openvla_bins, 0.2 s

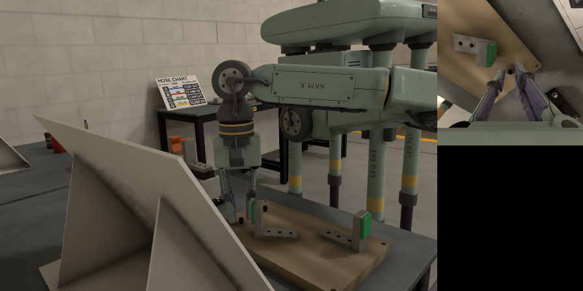R 43 123 602, 7 97 24, -99 5 9, 20. Base. Camera 315, -7 -97 -24

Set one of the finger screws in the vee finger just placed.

128 131 128 128 128 128 43 128 128 128
